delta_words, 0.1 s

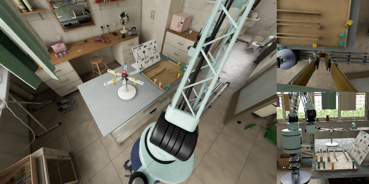R 541 645 835, 0 100 1, 83 -1 56, 19. Base. Camera 1643, 0 79 61, 100 0 0

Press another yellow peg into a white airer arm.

R up 15 tipnear 1 close 19 B500500500
